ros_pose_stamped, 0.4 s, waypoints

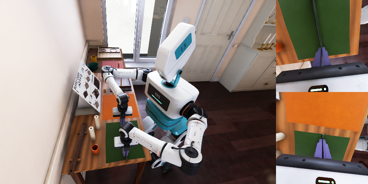R 352 -90 13, 0 0 -100, -91 41 0, 2. L 440 111 13, 0 0 -100, -92 40 0, 5. Base. Camera 650 433 837, -48 -60 -64, -83 56 9
right_pose: {position: {x: 0.3519, y: -0.0902, z: 0.0132}, orientation: {x: 0.543, y: -0.840, z: 0.000, w: 0.001}}
right_gripper: {position: 0.0022}
left_pose: {position: {x: 0.4401, y: 0.1115, z: 0.0132}, orientation: {x: -0.546, y: 0.838, z: -0.001, w: 0.001}}
left_gripper: {position: 0.0048}
base: {forward: 0.0000, left: 0.0000, turn_left: 0.000}

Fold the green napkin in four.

right_pose: {position: {x: 0.3511, y: -0.0907, z: 0.0171}, orientation: {x: 0.543, y: -0.840, z: 0.000, w: 0.003}}
right_gripper: {position: 0.0015}
left_pose: {position: {x: 0.4401, y: 0.1114, z: 0.0172}, orientation: {x: -0.546, y: 0.838, z: -0.001, w: 0.000}}
left_gripper: {position: 0.0000}
